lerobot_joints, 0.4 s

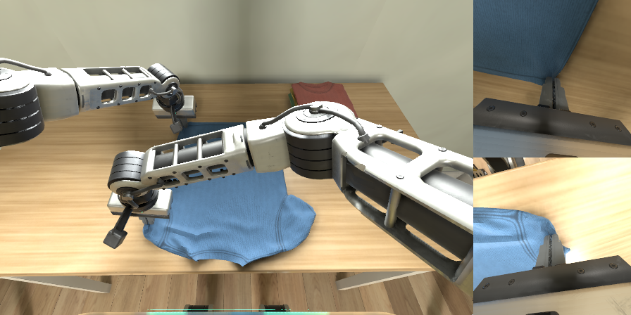R joints 67 -19 -106 71 -110 64 -84, 296 209 817, 0 19 -98, 1 98 19, 2. L joints 76 20 -106 53 -101 51 -138, 611 171 817, 29 0 -96, 0 100 0, 2. Torso joints 461. Base. Head 0 54. Camera 112 0 1324, 58 0 -81, 0 -100 0
{"right_j1.pos": 66.8, "right_j2.pos": -18.6, "right_j3.pos": -106.4, "right_j4.pos": 70.7, "right_j5.pos": -109.6, "right_j6.pos": 64.1, "right_j7.pos": -84.3, "right_grip.pos": 2, "left_j1.pos": 75.6, "left_j2.pos": 19.9, "left_j3.pos": -106.5, "left_j4.pos": 53.4, "left_j5.pos": -100.6, "left_j6.pos": 51.4, "left_j7.pos": -138.2, "left_grip.pos": 2, "t1.pos": 461.4, "forward.pos": 0.0, "left.pos": 0.0, "turn_left.pos": 0.0, "pan.pos": 0.0, "tilt.pos": 54.4}

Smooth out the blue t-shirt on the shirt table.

{"right_j1.pos": 66.6, "right_j2.pos": -18.2, "right_j3.pos": -106.6, "right_j4.pos": 71.0, "right_j5.pos": -109.7, "right_j6.pos": 63.9, "right_j7.pos": -84.3, "right_grip.pos": 0, "left_j1.pos": 75.5, "left_j2.pos": 19.8, "left_j3.pos": -106.5, "left_j4.pos": 53.1, "left_j5.pos": -100.5, "left_j6.pos": 51.4, "left_j7.pos": -138.4, "left_grip.pos": 1, "t1.pos": 461.1, "forward.pos": -0.1, "left.pos": 0.0, "turn_left.pos": 0.0, "pan.pos": -0.1, "tilt.pos": 54.4}
